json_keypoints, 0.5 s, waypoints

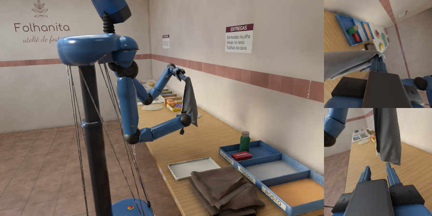R 470 -17 223, 32 92 -23, 94 -33 -1, 45. L 557 129 454, 15 -95 -28, -53 -31 79, 2. Base. Camera -116 -1397 720, 29 92 -28, 95 -31 -4
{"right": {"points": [430.8, -127.6, 250.6, 438.9, -6.5, 223.6, 500.6, -28.4, 223.3]}, "left": {"points": [539.9, 242.5, 487.5, 551.6, 125.2, 462.4, 563.2, 132.1, 445.1]}, "base": [0.0, 0.0, 0.000]}

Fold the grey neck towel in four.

{"right": {"points": [436.3, -101.7, 245.2, 448.1, 18.2, 218.0, 502.9, -1.3, 218.2]}, "left": {"points": [540.0, 242.5, 487.5, 552.1, 125.5, 461.7, 562.7, 131.8, 445.9]}, "base": [0.0, -0.1, 0.000]}
